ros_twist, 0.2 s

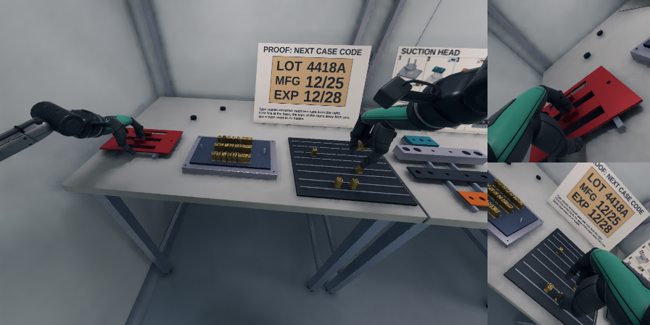R 467 -272 127, 0 0 -100, 100 0 0, 16, tips 15 25 124, 15 68 126, 7 44 74, -10 40 66, -21 39 60. L 675 323 24, 23 -3 -97, -96 14 -23, 45, tips 15 -16 125, 24 -76 125, 6 -76 125, -10 -40 59, -21 -39 54. Base. Camera 181 -4 372, 74 -4 -67, -5 -100 1

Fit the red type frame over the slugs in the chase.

right_twist: {linear: {x: 0.000, y: 0.000, z: 0.000}, angular: {x: 0.00, y: 0.00, z: 0.00}}
right_gripper: {position: 0.015}
right_thumb: {thumb_x: 0.000, thumb_y: 0.000, thumb_z: 0.000}
right_index: {index_x: 0.000, index_y: 0.000, index_z: 0.000}
right_middle: {middle_x: 0.000, middle_y: 0.000, middle_z: 0.000}
right_ring: {ring_x: 0.000, ring_y: 0.000, ring_z: 0.000}
right_little: {little_x: 0.000, little_y: 0.000, little_z: 0.000}
left_twist: {linear: {x: -0.007, y: -0.003, z: 0.045}, angular: {x: 0.00, y: 0.00, z: 0.00}}
left_gripper: {position: 0.031}
left_thumb: {thumb_x: 0.000, thumb_y: 0.000, thumb_z: 0.000}
left_index: {index_x: 0.000, index_y: 0.000, index_z: 0.000}
left_middle: {middle_x: 0.000, middle_y: 0.000, middle_z: 0.000}
left_ring: {ring_x: 0.000, ring_y: -0.004, ring_z: -0.007}
left_little: {little_x: -0.002, little_y: -0.005, little_z: -0.006}
cmd_vel: {linear: {x: 0.000, y: 0.000}, angular: {z: 0.00}}
